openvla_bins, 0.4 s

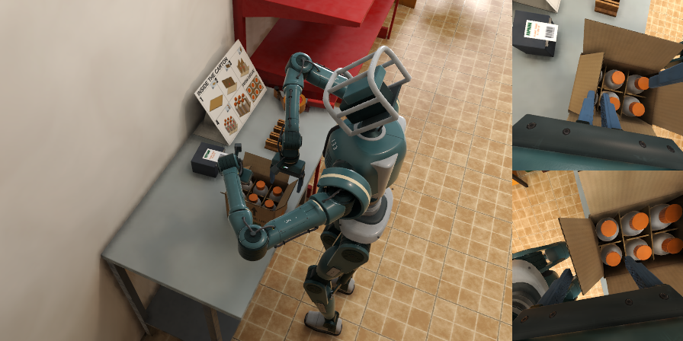R 109 51 1698, -5 72 69, -91 -32 27, 94. L -52 35 1703, 18 27 95, 91 33 -26, 13. Base. Camera 2432, -1 -63 -78

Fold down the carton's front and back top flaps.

128 128 128 128 128 128 219 130 141 90 173 145 113 76 128 128 128
